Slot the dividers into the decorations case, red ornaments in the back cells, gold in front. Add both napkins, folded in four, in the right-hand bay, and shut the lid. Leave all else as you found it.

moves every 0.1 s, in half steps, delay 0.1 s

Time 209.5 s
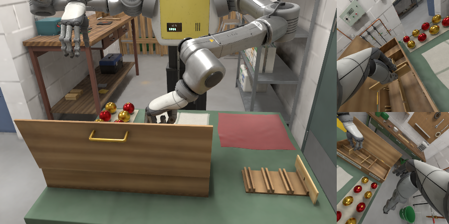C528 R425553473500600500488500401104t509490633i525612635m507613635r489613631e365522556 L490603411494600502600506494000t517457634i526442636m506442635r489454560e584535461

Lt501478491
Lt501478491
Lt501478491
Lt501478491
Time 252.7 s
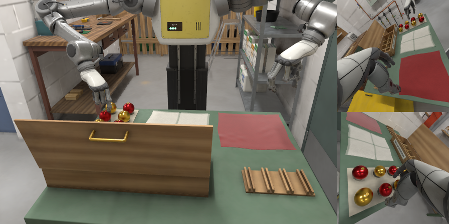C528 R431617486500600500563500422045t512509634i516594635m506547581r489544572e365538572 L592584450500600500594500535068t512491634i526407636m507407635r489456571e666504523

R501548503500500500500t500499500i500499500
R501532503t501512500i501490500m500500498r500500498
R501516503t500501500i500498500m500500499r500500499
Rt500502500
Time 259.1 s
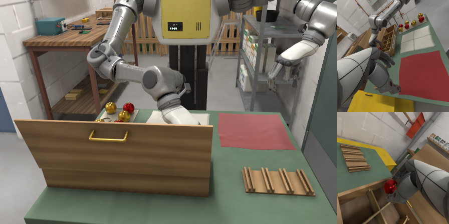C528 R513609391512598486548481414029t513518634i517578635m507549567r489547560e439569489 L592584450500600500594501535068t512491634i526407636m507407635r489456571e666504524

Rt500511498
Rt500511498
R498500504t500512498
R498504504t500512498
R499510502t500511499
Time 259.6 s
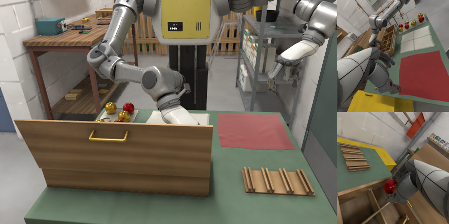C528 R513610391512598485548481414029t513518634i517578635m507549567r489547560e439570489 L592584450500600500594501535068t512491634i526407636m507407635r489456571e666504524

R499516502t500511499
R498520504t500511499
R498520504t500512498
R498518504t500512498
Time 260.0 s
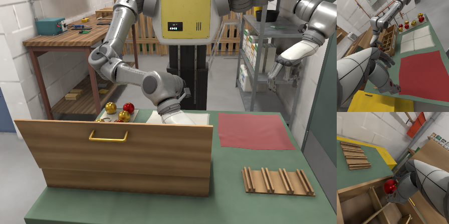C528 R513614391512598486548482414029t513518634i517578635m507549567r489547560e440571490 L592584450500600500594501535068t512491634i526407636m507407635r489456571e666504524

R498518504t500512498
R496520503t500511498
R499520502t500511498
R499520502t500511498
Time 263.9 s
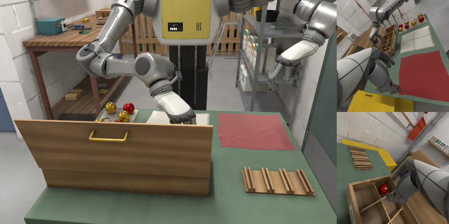C528 R506602404511598486555483418030t513519634i516583635m507547580r489543571e422569495 L592584450499600500594501535068t512491634i526407636m507407635r489456571e666504524

R452502586505480504500t500499500
R454502587505480504500t500498500i500501500e425484540
R452502586505480503500t500499500
R452500586505480503500t500499500i500502500
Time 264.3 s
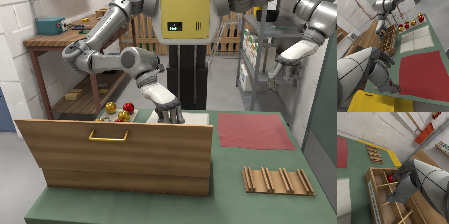C528 R497603421509599489566485426032t513518634i516584635m507547580r489543572e406567504 L592584450499600500594501535068t512491634i526407636m507407635r489456571e666504524

R451500587505480504500
R451500587505480504500t500499500
R451502587505480504500t500499500i500501500
R454500587503480504500t500498500i500501500
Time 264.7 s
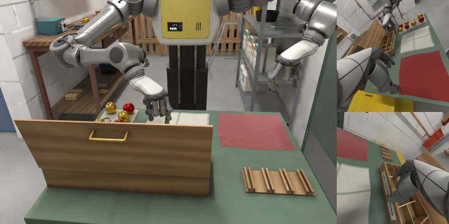C528 R487603439508599492576489435033t513517634i516585635m507547580r489543572e393563515 L592584450499600500594501535068t512491634i526407636m507407635r489456571e666504524

R454502587505482504500
R452500586505482503500i500501500
R452502586505480503500t500498500i500502500
R452500586505480504500
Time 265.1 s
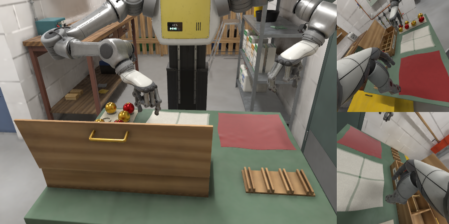C528 R477603456506600494584492446035t513515634i516586635m507547580r489543572e381557527 L592584450499600500594501535068t512491634i526407636m507407635r489456571e666504524

R453502588505480504500
R454502587503480504500i500501500
R452502586505480504500t500499500i500501500
R452500586505480504500
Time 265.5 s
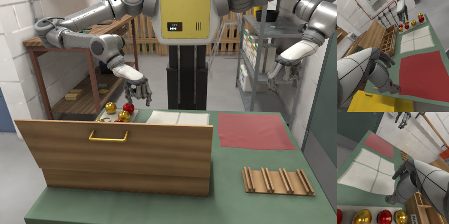C528 R467604474504600496591495458038t513514634i516588635m507547580r489543572e372547541 L592584450499600500594501535068t512491634i526407636m507407635r489456571e666505524

R456500581505482504500e470434552
R472500553504488502500e482430524
Re496434489
R499500502e502436472
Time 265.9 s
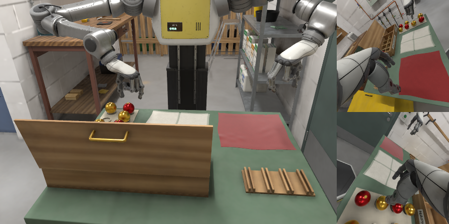C528 R460604487502600498594498467038t512513634i516588635m507547580r489543572e368533547 L592583450500600500594500535068t512491634i526407636m507407635r489456571e666504523

Re504436469
Re507438472
Re508444475
Re511446472
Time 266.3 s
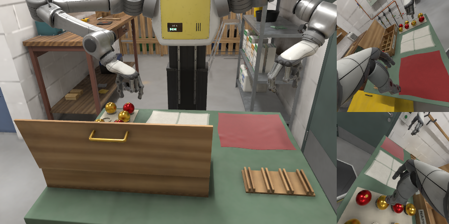C528 R460604487502600499595498467038t512513634i516588635m507547580r489543572e369520542 L592584450500600500594500535068t512491634i526407636m507407635r489456571e666505524

Re514450471
Re513450473
Re516454472
R501498503e519452469
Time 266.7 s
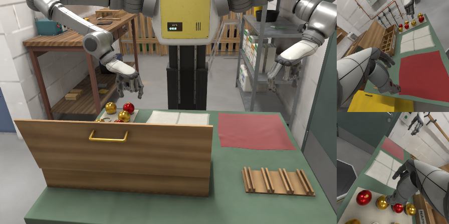C528 R460604487502600499595498467038t512513634i516588635m507547580r489543572e372510537 L592584450500600500594500535068t512491634i526407636m507407635r489456571e666505523

Re518456471
Re520462472
Re519466474
Re518470476
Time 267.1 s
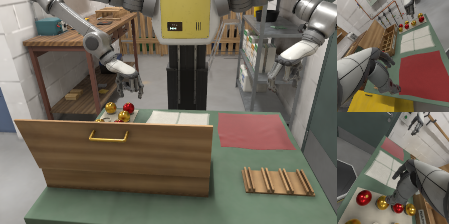C528 R460604487502600499595498467038t512513634i516588635m507547580r489543572e375502532 L592584450500600500594500535068t512491634i526407636m507407635r489456571e666505524

Re518476477
Re518478477
Re513482482
Re512486484
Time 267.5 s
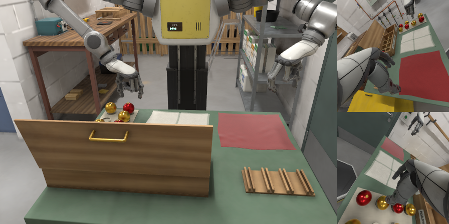C528 R460604487501600499595498467038t512513634i516588635m507547580r489543572e378497528 L592583450500600500594500535068t512491634i526407636m507407635r489456571e666504524

hold
Re508492488
hold
R500500504t500499500i500501500
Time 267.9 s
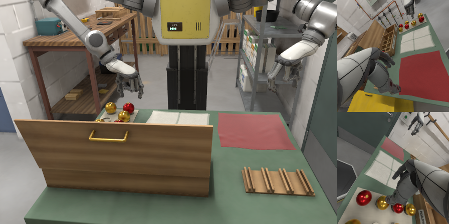C528 R460604487501600499594498467038t512513634i516588635m507547580r489543572e379496527 L592584450500600500594500535068t512491634i526407636m507407635r489456571e666505524

R492500516500498500500
R482500533500494500500
R477500542502492501500
R478502545502490501500e497488516
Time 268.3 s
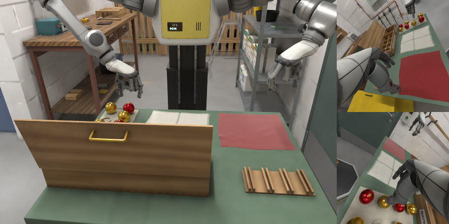C528 R458604491501600499595498470040t512513634i516589635m507547580r489543572e378495531 L592584450500600500594501535068t512491634i526407636m507407635r489456571e666505524

R480522546501490503500e490518511
R482544547501492503500e485542508
R484556543e488550503
R493546528e493544497
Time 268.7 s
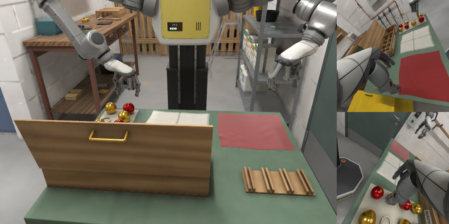C528 R455608499500600499597500475040t512512634i516589635m507547580r489543572e376498533 L592584450500600500594501535068t512491634i526407636m507407635r489456571e666505524

R500526513e499528493
Re500512496
hold
hold
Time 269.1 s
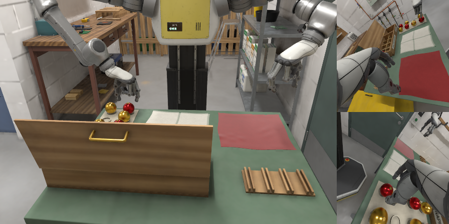C528 R454615503500600500597500476040t512512634i516589635m507547580r489543572e374504533 L592583450500600500594500535068t512491634i526407636m507407635r489456571e666504524

hold
hold
R499508502
R499520502
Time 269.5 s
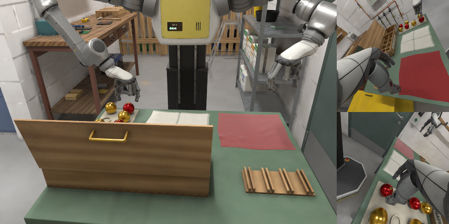C528 R454616503500600500597500476040t512512634i516589635m507547580r489543572e374504533 L592584450500600500594500535068t512491634i526407636m507407635r489456571e666504523

R500532500502500501500
R500536500
R500532500
R501522503
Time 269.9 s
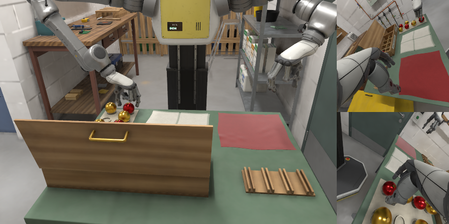C528 R454623502500600501597501476040t512512634i516589635m507547580r489543572e374511530 L592584450500600500594500535068t512491634i526407636m507407635r489456571e666504523

R501510503
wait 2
Rt500499500i500498500
Rt500502500i500495500
Ri500495500
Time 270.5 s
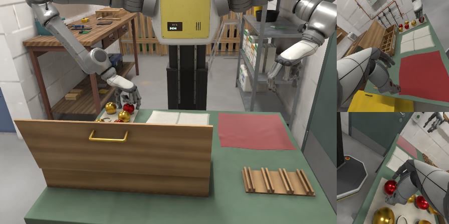C528 R454624502500600501597501476039t512512634i516588635m507547580r489543572e374512530 L592584450500600500594500535068t512491634i526407636m507407635r489456571e666504524

Ri500495500
Rt500502500i500495500
Ri500495500
Rt500502500i500495500
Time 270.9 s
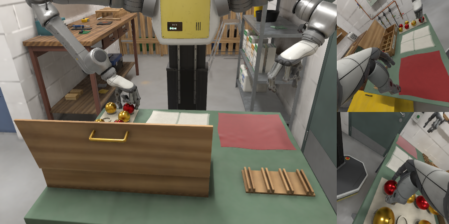C528 R454624502500600500597501476035t513514634i516583635m507547580r489543572e374512530 L592584450500600500594500535068t512491634i526407636m507407635r489456571e666504524

Rt501502500i500495500
Rt501504500i500495500
Rt501504500i500501500
Ri500497499r500500499
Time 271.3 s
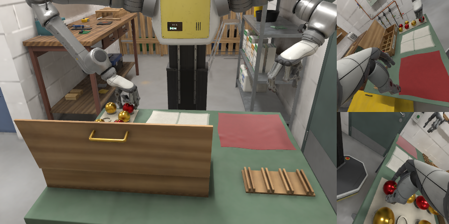C528 R454624502500600500597501476031t513516634i516579636m507547580r489543572e374512530 L592584450500600500594500535068t512491634i526407636m507407635r489456571e666504524

Rt501507499i501492498m500500498r500500498
R499500502t500511498i501486497m500500496r500500497
Rt500511498i501488498r500500497
Rt500512498i501488498m500500497r500500497
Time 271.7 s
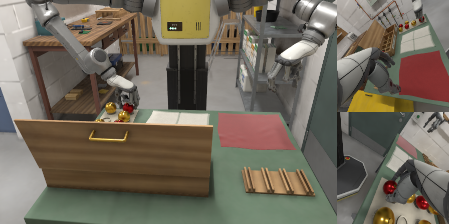C528 R454624502500600500597501476029t513517634i516578635m507547577r489543569e374513530 L592584450500600500594500535068t512491634i526407636m507407635r489456571e666504524

Rt500511498m500500497r500500497
Rt500511499m500500497r500500497
Rt500511499m500500497r500500497
Rt500511499m500500497r500501497
